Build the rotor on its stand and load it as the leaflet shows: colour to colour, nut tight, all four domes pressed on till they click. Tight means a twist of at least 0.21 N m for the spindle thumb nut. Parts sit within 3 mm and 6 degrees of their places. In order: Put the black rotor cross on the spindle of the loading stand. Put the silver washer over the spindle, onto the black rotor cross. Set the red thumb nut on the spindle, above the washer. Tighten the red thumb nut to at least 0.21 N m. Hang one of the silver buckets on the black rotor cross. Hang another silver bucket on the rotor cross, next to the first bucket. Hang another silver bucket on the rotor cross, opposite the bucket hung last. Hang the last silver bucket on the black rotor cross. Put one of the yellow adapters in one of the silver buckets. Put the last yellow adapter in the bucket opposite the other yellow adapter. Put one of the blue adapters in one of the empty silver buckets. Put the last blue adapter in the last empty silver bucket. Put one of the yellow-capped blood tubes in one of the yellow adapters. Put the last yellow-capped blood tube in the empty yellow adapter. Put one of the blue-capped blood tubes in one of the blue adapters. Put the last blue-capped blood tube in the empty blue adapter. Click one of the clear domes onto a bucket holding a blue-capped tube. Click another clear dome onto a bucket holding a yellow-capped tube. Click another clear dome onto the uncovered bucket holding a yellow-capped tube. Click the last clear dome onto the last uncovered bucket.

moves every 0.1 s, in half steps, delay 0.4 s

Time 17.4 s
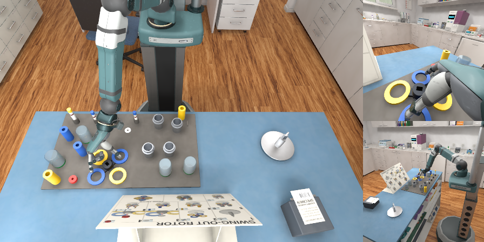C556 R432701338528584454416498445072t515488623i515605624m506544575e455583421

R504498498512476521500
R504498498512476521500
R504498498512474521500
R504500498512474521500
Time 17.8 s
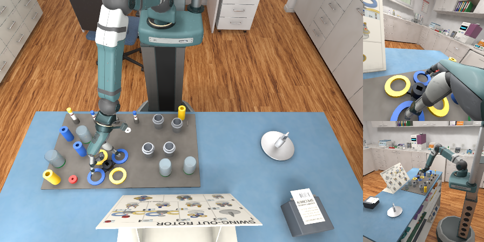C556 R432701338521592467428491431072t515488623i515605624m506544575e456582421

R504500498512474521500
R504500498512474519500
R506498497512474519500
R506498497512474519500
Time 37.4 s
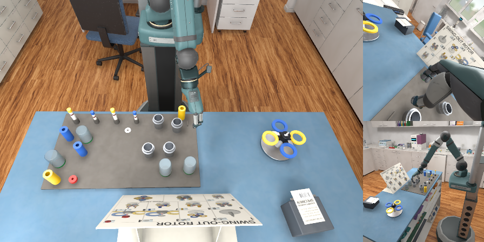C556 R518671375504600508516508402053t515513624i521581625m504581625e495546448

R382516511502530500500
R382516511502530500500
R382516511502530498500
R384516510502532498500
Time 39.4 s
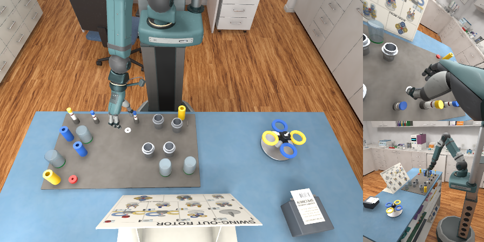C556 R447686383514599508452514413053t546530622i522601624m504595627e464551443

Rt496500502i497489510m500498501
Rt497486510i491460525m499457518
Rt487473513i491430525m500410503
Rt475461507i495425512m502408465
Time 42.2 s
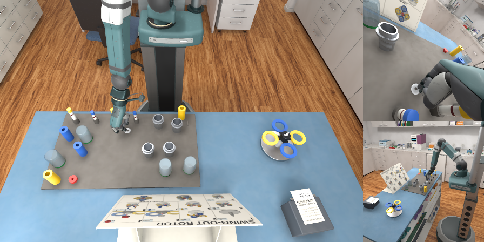C556 R445704380514599508452514413000t521544580i517547624m506544575e459566430

R502490498491482515500
R502496498495486512500
R502502498497490508500
R500504500498494504500
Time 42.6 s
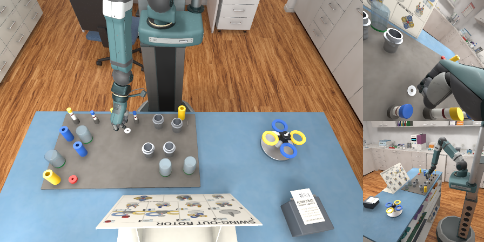C556 R444699380504600504462505408000t521544580i518546624m506544575e460562433

R500502500498498502500
hold
hold
R504472504502494504500
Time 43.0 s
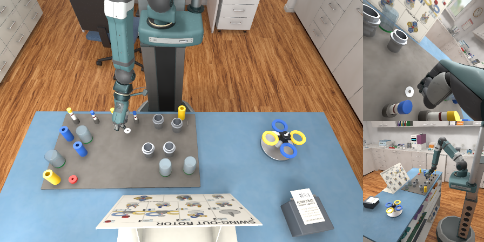C556 R444699379495600500471499404000t521544580i518548625m506544575e461562433

R509450507503490506500
R509464509501490506500
R507494505501492506500
hold
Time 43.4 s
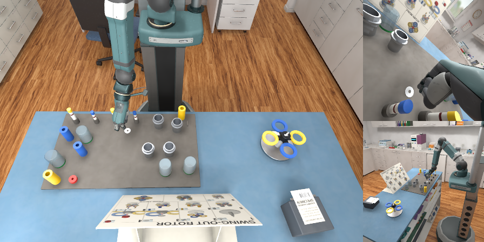C556 R444698379494600500472498404000t521544580i518548625m506544575e461563432

hold
hold
hold
R500500500
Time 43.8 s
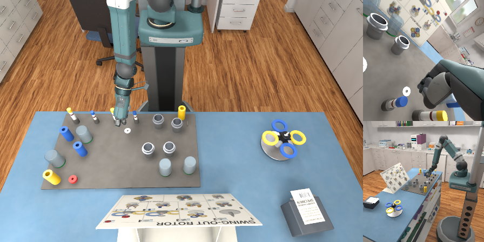C556 R446693381490599500479498402000t521544580i518548625m506544575e463557437

Rt500500502i499503501
Rt499498518i498517504
Rt497481538i497537504
Rt495458540i498548499
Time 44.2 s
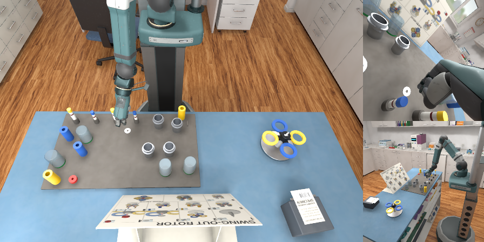C556 R446693380490599500479498402000t521544580i518548625m506544575e463557436

Rt496449523i500540495
hold
Rt499482498
Rt499493498
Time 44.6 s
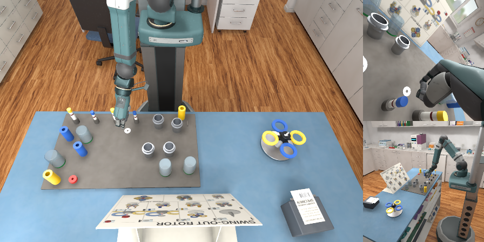C556 R446693381490599500479498402009t519535610i515574629m506544575e463557437

hold
hold
Rt500499500
hold
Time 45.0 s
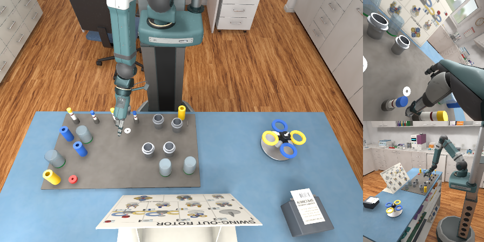C556 R446693381490599500479498402069t516490624i515605624m506544575e463557437

Rt500504501i500496501
R500508500t500516501i500482498
R500520500t500516499i500482497
R500528500t500513495i500485489
R500530500t500511489i500487485
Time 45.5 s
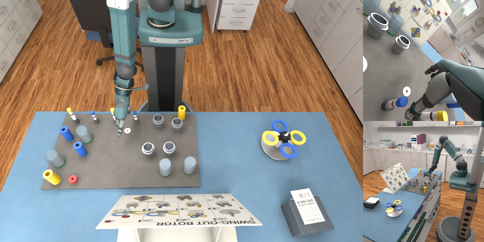C556 R446693381490599500479498402072t515488623i515606623m506544575e463557437

R500528502t501511485i501489488
R502526500t501511488i500497494
R502528500t500506493i500498499
R500528500i500498500
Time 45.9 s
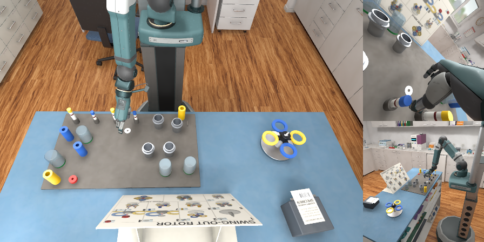C556 R446696380490599500479498402045t515505622i515585619m506544575e462560434

R500528500t500501499i500499500
R500528500t501505499i501496499m500500498
R500528500t500501500i500498500m500500499
R500524500t500504499i501495498m500500498
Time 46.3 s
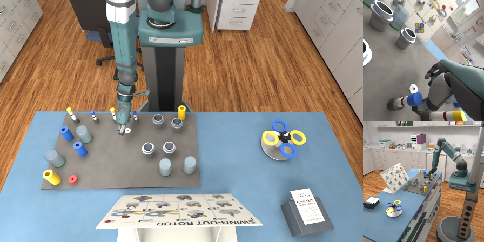C556 R446702381490599500479498402027t516518607i516576608m506544575e461565430

R500516500t500499500i500501500m500500501
hold
hold
Ri499502501
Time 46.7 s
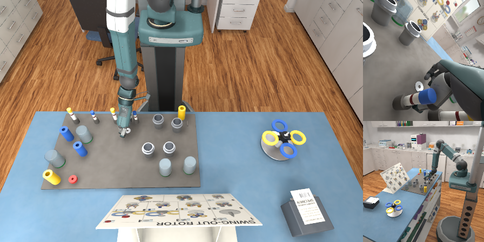C556 R446709381490599500479498402022t516521606i517572607m506544573e460570427

Rt501501501i500499501
Rt501504501i500496501
hold
R500502502502500500500t501504500i501495500
Ri501495500
R500502500t500503500i500495500
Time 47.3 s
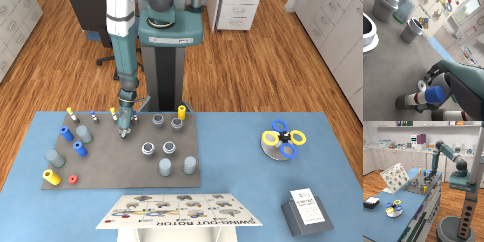C556 R446710381490599500479498402022t516521606i517572607m506544574e460572426

Rt499497500i500495500
Ri500495500
Ri501495500
Ri501495500
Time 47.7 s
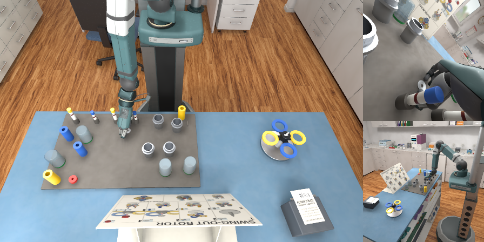C556 R446710381490599500479498402016t517525607i517568608m506544574e460572426

Ri500495500
Ri500495500
Rt500502499i500499499
Rt501505498i501498498m500500497
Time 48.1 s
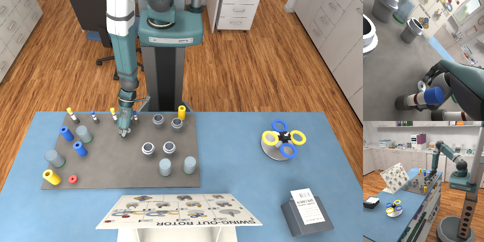C556 R446710380490599501479498402015t516523607i518562608m506544574e460572426

R500498502t501505499i501497499
R500490500m500500497
R500484498i500495498m500500497
R500480500m500500497
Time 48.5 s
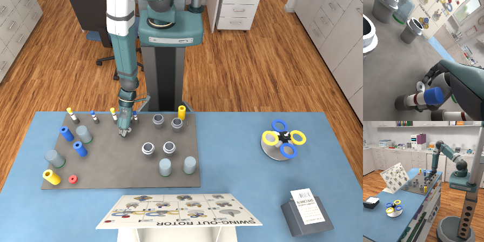C556 R446710380490599501479498402014t516522607i518559608m506544574e460572426

R500474500
R500470500t499502498m500500497
R500478500
Rm500500497
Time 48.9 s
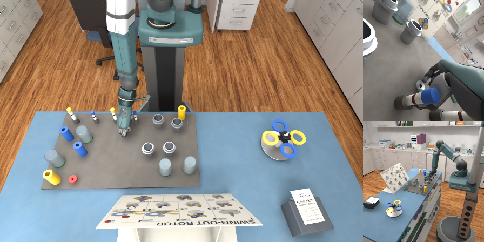C556 R446709381490599501479499402012t518525607i518561609m506544570e460570427

hold
hold
R502468500
R508436499500498500500
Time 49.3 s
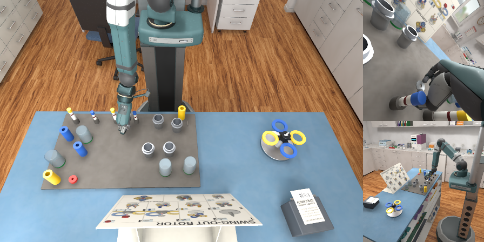C556 R446703381490599501479498402013t517525607i518561609m506544567e461566430

R528418497500492500500
R548416496500488500500
R572430492500484500500
R589450490500478500500
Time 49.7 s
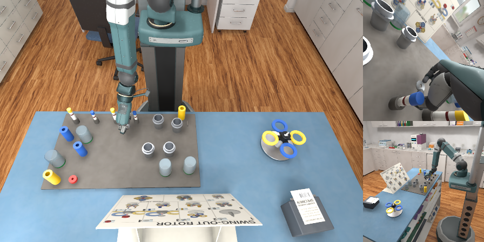C556 R446701380490599501479498402013t517525607i518561609m506544565e462563431

R601470489502476500500
R609484488502474500500
R611494488500474498500
R613498488500474498500
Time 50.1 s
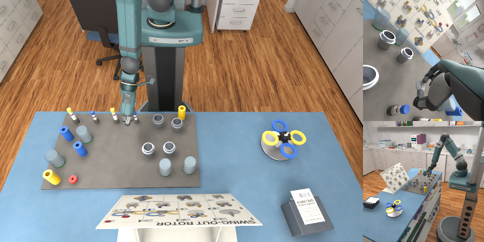C556 R456684379490599499487498401013t517525607i518561609m506544565e470551442

R615500488500474498500
R615500488500474498500
R613502488500474500500
R615500488500474500500
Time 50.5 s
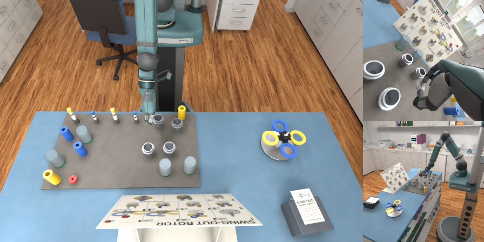C556 R477679377489599498506498400013t517525607i518561609m506544565e480547444

R616500490500476498500t498501499i501494497m500501499
R616500490500478498500
R613500488500478498500
R614500490500478498500
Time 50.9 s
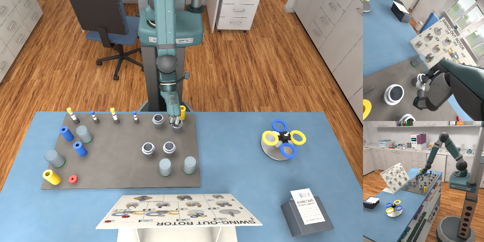C556 R501679374490599496525499403013t517525607i518561609m506544565e490548443

R614500490500478498500
R614500490500480498500
R614500490500480498500
R612500490500482498500
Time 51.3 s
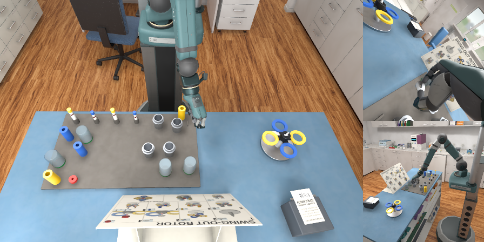C556 R524679371491599494542499409013t516524607i518560608m506545564e500551442

R612498492500482498500
R612498492500482498500
R610500490500484498500
R610500490500486498500
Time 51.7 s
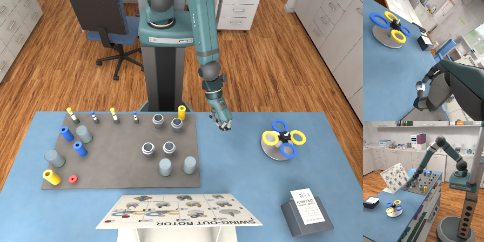C556 R548679368492599493555499417013t516524607i518560608m506545564e510555441

R610498490500486498500
R610498490498486498500
R610500490498486498500
R610500490500488500500
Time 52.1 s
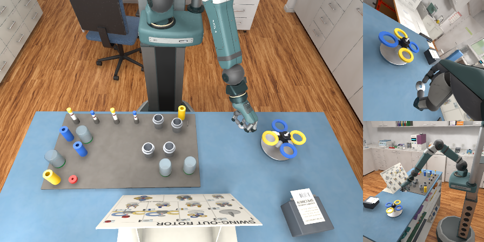C556 R571678365493599493565499424013t516524607i518560608m506545564e520562439

R606502490500488500500
R598504491498490498500
R572510494498492498500
R544516496
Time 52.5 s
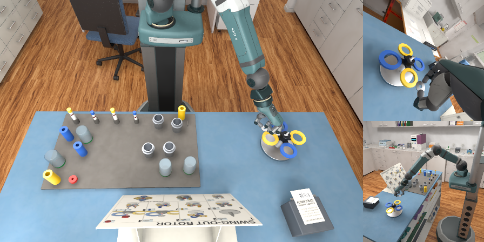C556 R595678362494599492573499432013t516524607i518560608m506545564e530572438

R520512500
R506504501
hold
hold
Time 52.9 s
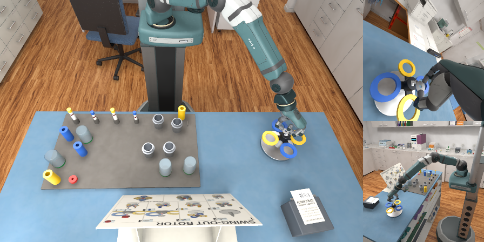C556 R615679360494599491578499437013t516524607i518560608m506545564e539586436

R500498498
R502498496
hold
hold
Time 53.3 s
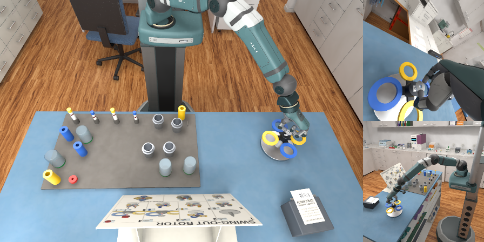C556 R617681360495599491578498438013t516524607i518560608m506545564e540589436

hold
R498508500
R498516500
R498514500500500500500
hold
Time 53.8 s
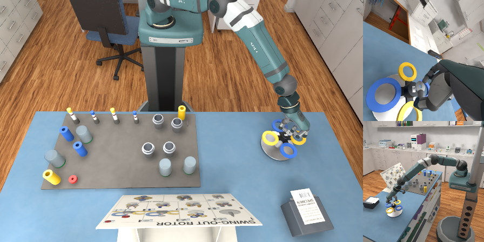C556 R618681360495599491578498438013t516524607i518560608m506545564e540589436

Rt501502499
hold
R500502500
R500492500
